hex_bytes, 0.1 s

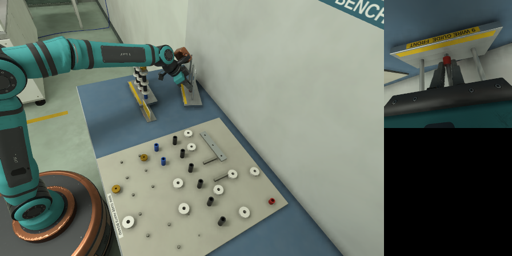R 56 650 838, 62 77 11, -17 0 99, 16. Base. Camera 701, 7 75 65, 100 -10 0

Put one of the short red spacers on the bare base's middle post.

8467DF7C8800800800FFF800800800
